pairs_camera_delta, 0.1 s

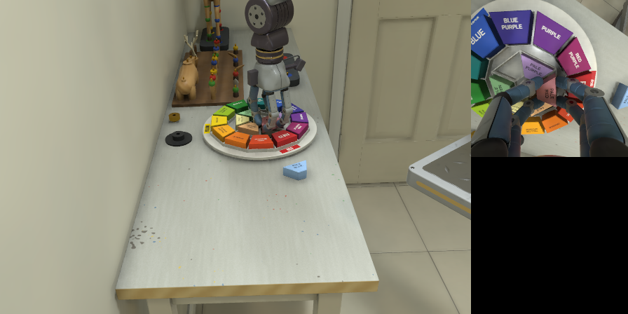R 80 -85 1064, 4 84 54, 48 46 -75, 17, tips 19 -17 146, 18 16 146, -18 17 146, -18 -16 146. Base. Camera 550, -5 -84 -54

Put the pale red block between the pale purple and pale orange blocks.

position x=+0 y=+0 z=+0 rotation rx=-0.1 ry=+0.0 rz=+0.0 grip=-14 thumb thumb_x=+0 thumb_y=+1 thumb_z=+0 index index_x=+0 index_y=-1 index_z=+0 middle middle_x=+0 middle_y=+0 middle_z=-1 ring ring_x=+0 ring_y=+1 ring_z=+0 | base forward=+0 left=+0 turn_left=+0.0
